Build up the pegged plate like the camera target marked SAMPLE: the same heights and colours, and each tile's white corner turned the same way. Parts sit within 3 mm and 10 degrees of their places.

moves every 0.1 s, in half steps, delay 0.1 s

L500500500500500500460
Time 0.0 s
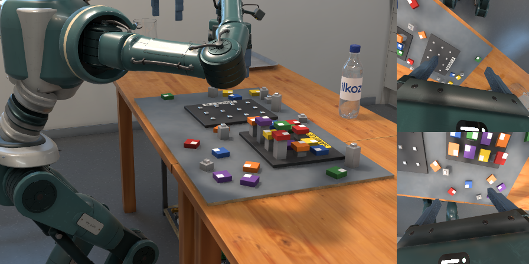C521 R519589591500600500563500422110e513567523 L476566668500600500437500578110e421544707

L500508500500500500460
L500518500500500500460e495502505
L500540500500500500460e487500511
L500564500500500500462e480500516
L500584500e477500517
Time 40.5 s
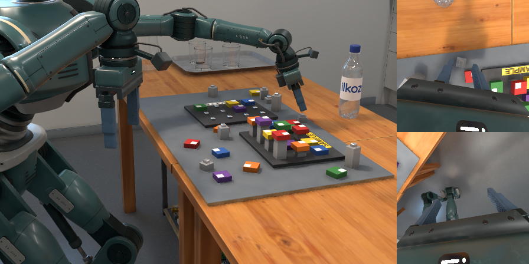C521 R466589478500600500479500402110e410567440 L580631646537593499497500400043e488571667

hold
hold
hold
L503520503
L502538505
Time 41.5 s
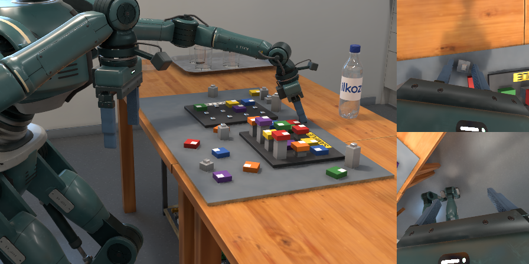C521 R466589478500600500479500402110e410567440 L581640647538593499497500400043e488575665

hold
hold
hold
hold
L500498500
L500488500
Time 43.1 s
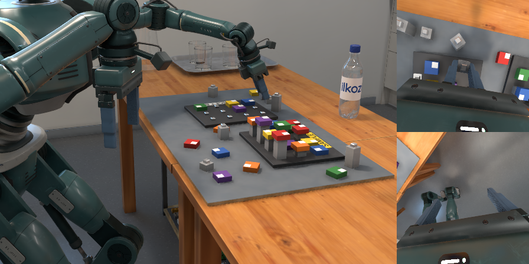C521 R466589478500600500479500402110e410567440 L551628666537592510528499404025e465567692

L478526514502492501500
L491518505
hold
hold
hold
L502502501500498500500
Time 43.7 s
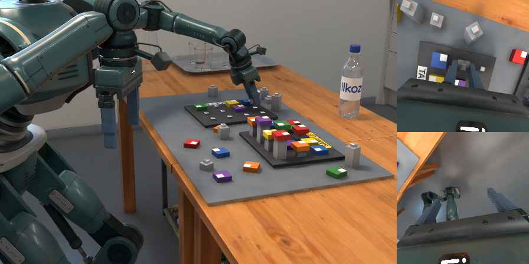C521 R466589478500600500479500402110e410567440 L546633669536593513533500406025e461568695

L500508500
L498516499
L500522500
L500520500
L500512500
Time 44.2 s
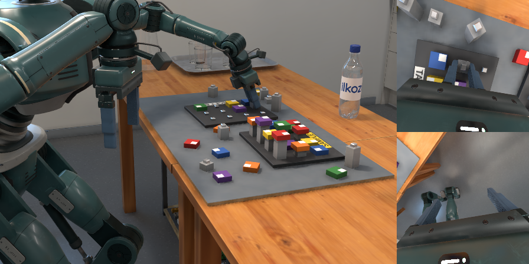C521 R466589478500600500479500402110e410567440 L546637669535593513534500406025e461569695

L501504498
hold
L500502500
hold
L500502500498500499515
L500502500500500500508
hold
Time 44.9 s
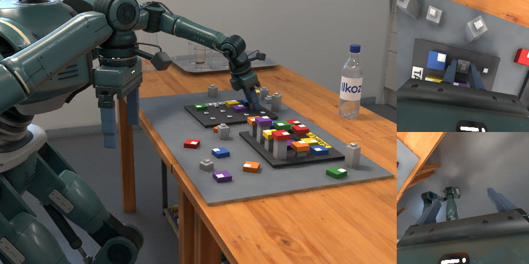C521 R466589478500600500479500402110e410567440 L546638669536593513534500406033e461569695

hold
L500498500
L500486500
L499470497
L496448489497498501500
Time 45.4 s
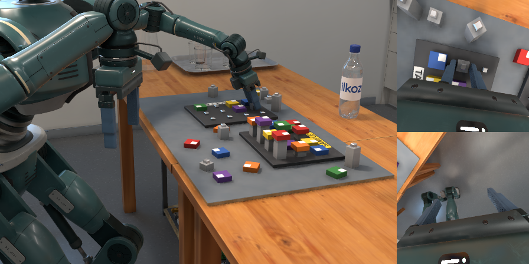C521 R466589478500600500479500402110e410567440 L546636669536593513534500406033e461569695

L491434476498496504509
L478444442498492505500e515484491
L467464407496490509500e530486481
L461480391495490511500e539490471
L460488388497488512500e547492464
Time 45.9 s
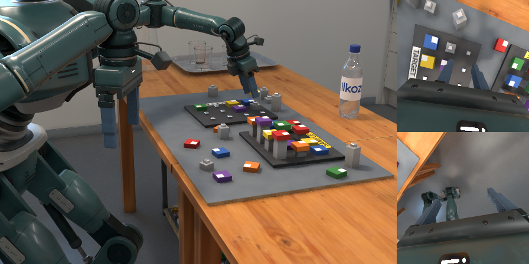C521 R466589478500600500479500402110e410566440 L541623653530595512540499408042e464565693

L458490387495488511500e548490460
L456494386495490511500
L456496386496490509500
L457500385496490509500
L456502386493490510500
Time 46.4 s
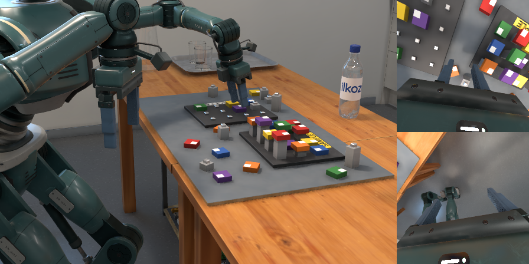C521 R466589478500600500479500402110e410567440 L529621622520597512549500413042e477564682

L458502387493488510500
L460506388494488508500
L461508386494490508500e545504419
L458508387493490510500e539504417
L460510388491490509500e534506414
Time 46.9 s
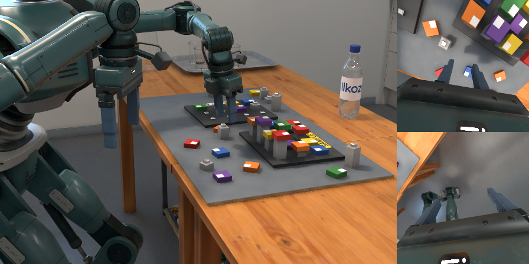C521 R466588478500600500479500402110e410566440 L518622591511599508558500418042e491565662

L459516390492488508500
L460520393492488508500
L464526403492490508500
L470530419492490508500
L480528447495492506500
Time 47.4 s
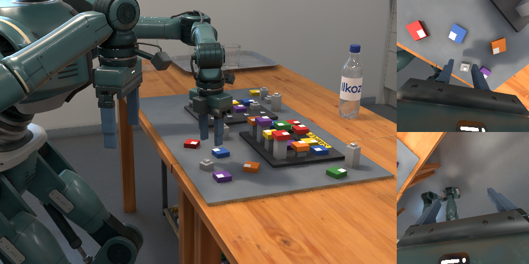C521 R466589478500600500479500402110e410567440 L507628563502600502566500425042e497569638

L490522474497496503500
L497512492
hold
hold
hold
L499524502
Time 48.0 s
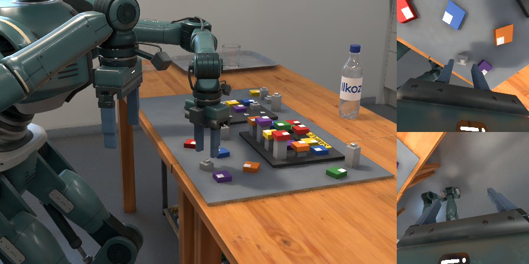C521 R466589478500600500479500402110e410567440 L505631557500600500568500427042e498572632

L499544502
L501544503
L502528501
L501518503
L502510501500500500475
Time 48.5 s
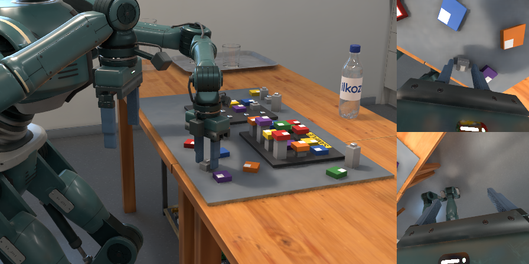C521 R466589478500600500479500402110e410567440 L505640558500600500568500427042e497576632

L500506500
hold
hold
hold
hold
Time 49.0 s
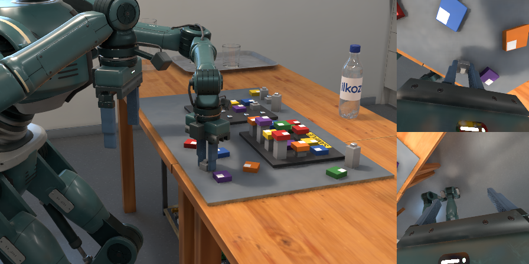C521 R466589478500600500479500402110e410567440 L505641558500600500568500427025e497577632

L500498500
L500488500
L500474504
L501460531500504500500
L502452560500508500500
L502458589500512500500
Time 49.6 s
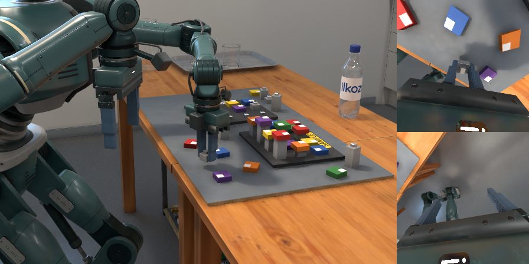C521 R466589478500600500479500402110e410567440 L506635562500600500567500425025e497574635

L501466606500514500500
L501476616501514503500
L499482620502512501500e457480610
L501488621502512501500
L502490619502514501500
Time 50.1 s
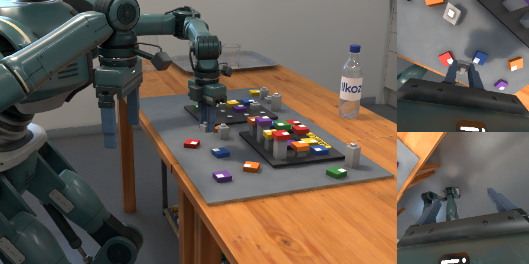C521 R466589478500600500479500402110e410567440 L506627592501600500557499418025e490569663

L502496619500514500500
L502498619500512500500
L502500619502512501500
L504504618502514501500
L504510618502514501500
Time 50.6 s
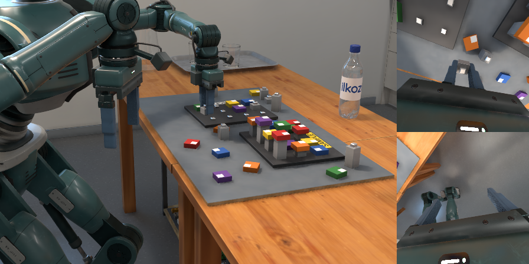C521 R466589478500600500479500402110e410567440 L506626625500600500546500411025e470568688

L502514617500514500500
L501518606500512500500
L500522588502512501500
L501522557502510501500
L500522529
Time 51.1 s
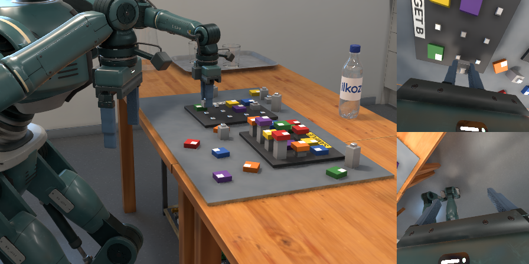C521 R466589478500600500479500402110e410567440 L506631653500600500535500406025e450567700

L500514509
L501504503
hold
hold
L500504500
L502510501500502500500
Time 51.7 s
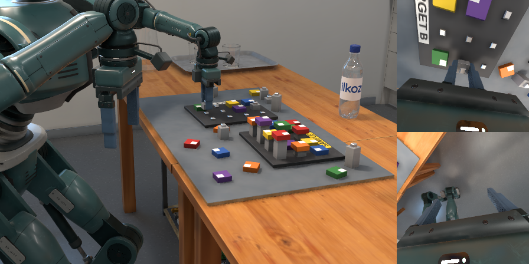C521 R466589478500600500479500402110e410567440 L507633655500600500534500406025e448567701

L500518500
L501524498
L501520498
L500512500
L500506500
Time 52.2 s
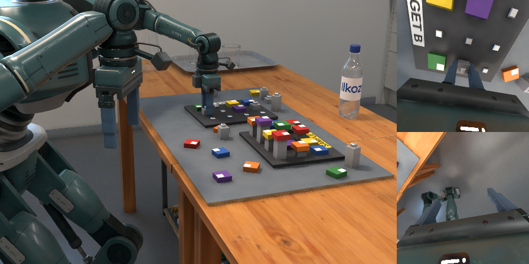C521 R466589478500600500479500402110e410567440 L507638655500600500534500406025e449568701

hold
hold
L500502500500500500515
L500502500500500500508
hold
hold
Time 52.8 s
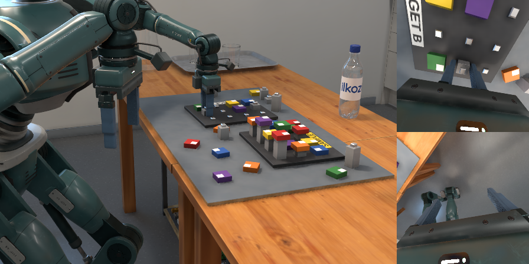C521 R466589478500600500479500402110e410567440 L507638655500600500534500406033e449568701

L500494500
L500482500
L501458498
L501432494
L508428468500506500519
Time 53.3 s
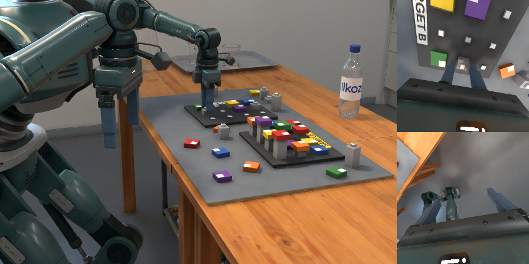C521 R466589478500600500479500402110e410567440 L507632654500600500534500406033e449568701

Re501500498 L521446428500516500500e557490475
L530466397500522500500e587492458
L531480387500522500500e592496445
L531492387500520500500e589500437
L532496385500520500500e590498426
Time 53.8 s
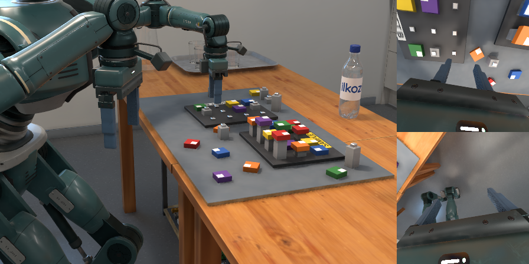C521 R466589478500600500479500402110e410567440 L513621631500600500518500402052e465566693

L531500382500520500500e582498418
L528502383498520499500e574500413
L529506386498520499500e567502409
L531508387498520499500
L531512387500520500500
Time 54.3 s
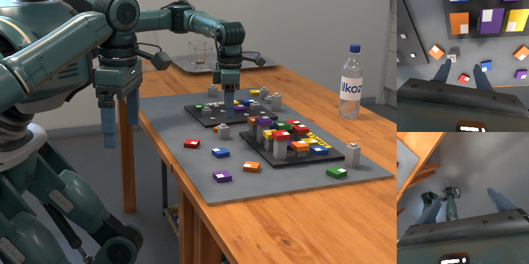C521 R466589478500600500479500402110e410567440 L522621600500600500499500400052e486566670

L531516387500518500500
L531520387498520499500
L531526387499522497500
L529534397499520497500
L525540410498518499500
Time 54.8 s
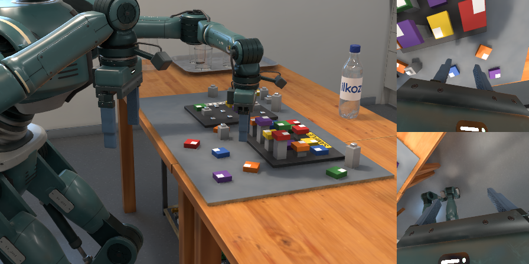C521 R466589478500600500479500402110e410567440 L530627569500600500480500402052e497568639

L518538436498516499500
L511532465499510497500
L508522488
hold
L500502500
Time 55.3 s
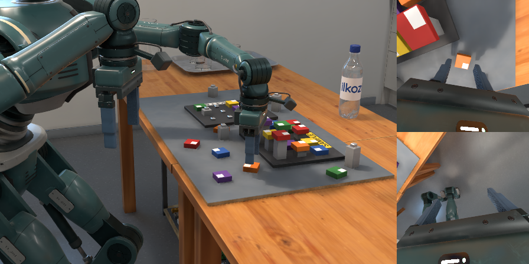C521 R466589478500600500479500402110e410567440 L533635557500600500471500404052e498573623

L499500502500500500500
hold
L500506500
L499518502
L499526502
L501526503
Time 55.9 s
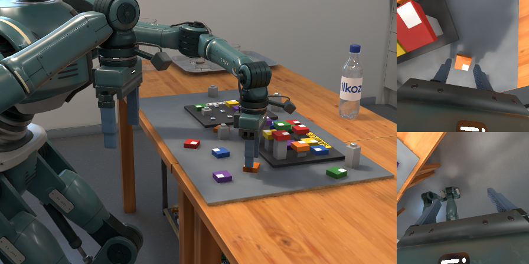C521 R466589478500600500479500402110e410567440 L533637557500600500471500404052e497574623

L500520500
L501514498
L501508498500500500475
hold
hold
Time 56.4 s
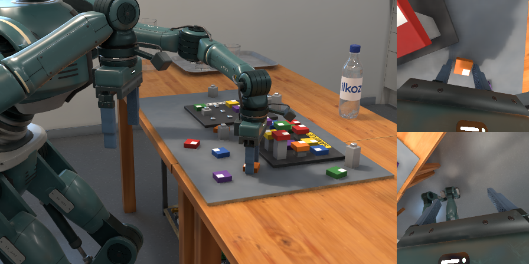C521 R466589478500600500479500402110e410567440 L533642557500600500471500404042e497576622

hold
hold
hold
L499492502
L499480502
L500458504500502500500
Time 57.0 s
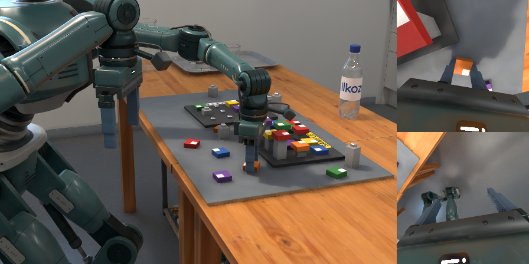C521 R466589478500600500479500402110e410567440 L533640557500600500471500404035e497576622

L503432512500504500500
L506418536500508500500
L507418567499518502500
L511430593499524502500
L514448607500526500500
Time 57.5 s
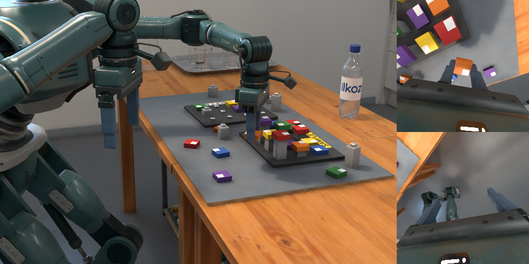C521 R466589478500600500479500402110e410567440 L534621568500600499461500408035e498567631

L515462614502526501500
L513474618502526501500
L512482619502528501500
L512486619500526500500
L512492619499526502500
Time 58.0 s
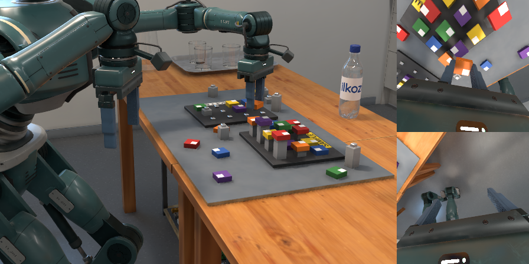C521 R466589478500600500479500402110e410567440 L538613599500600500439500421035e493563657

L514498620502526501500e463494569
L514504620502526501500
L516508621500526500500
L516514621500528500500
L515516618500528500500
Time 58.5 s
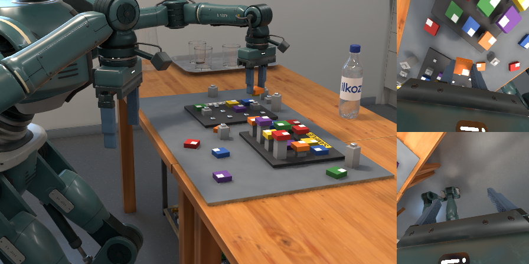C521 R466589478500600500479500402110e410567440 L542613632500600499422500438035e482563676

L513522618500528500500
L515530618503528499500
L514540607503528499500
L512548586500526500500
L508548556500520500500
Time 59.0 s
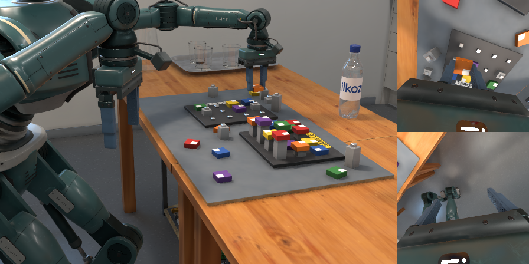C521 R466589478500600500479500402110e410567440 L545622663500600500408500460035e474566685

L503538528
L500524509
L502510501
hold
hold
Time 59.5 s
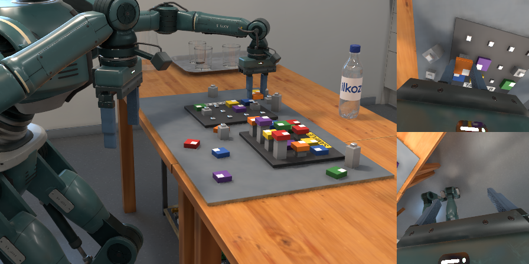C521 R466589478500600500479500402110e410567440 L546629669500600500406500466035e473569685

L498500499
hold
hold
L500504500
L497512501
L497520501
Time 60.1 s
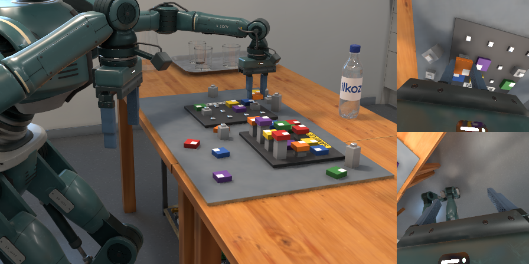C521 R466589478500600500479500402110e410567440 L546629669500600500406500466035e473569686

L500522500
L501518498
L500512500
L500506500
hold
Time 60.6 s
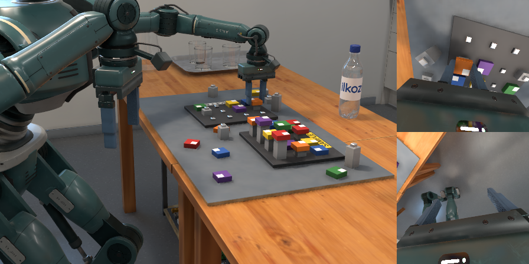C521 R466589478500600500479500402110e410567440 L546634669500600500406500466035e473571685

hold
L500504500500502500515
L500504500500502500508
L500504500500500500500
hold
L500492500
